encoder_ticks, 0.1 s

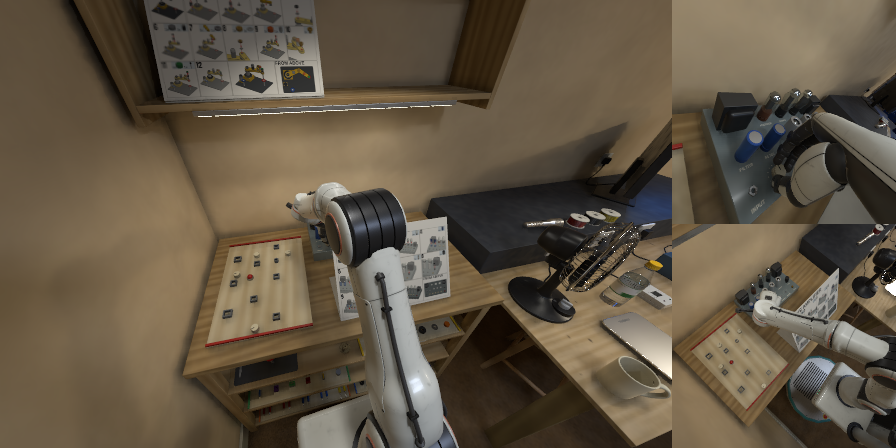R joints -6 29 94 -63 56 81, 731 -42 899, 5 -1 -100, 53 -85 4, 14, tips 21 50 176, 35 85 178, 9 84 177, -14 61 79, -32 59 72. Torso joints 465. Base. Camera 26 134 1545, 77 -21 -61, -27 -96 0
1976,2378,3115,1326,2685,2970,14,21,50,176,35,85,178,9,84,177,-14,61,79,-32,59,72,465,0,0,2048

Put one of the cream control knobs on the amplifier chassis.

1976,2378,3115,1326,2686,2970,0,24,79,165,31,71,173,8,70,171,-14,61,79,-31,59,72,465,0,0,2048
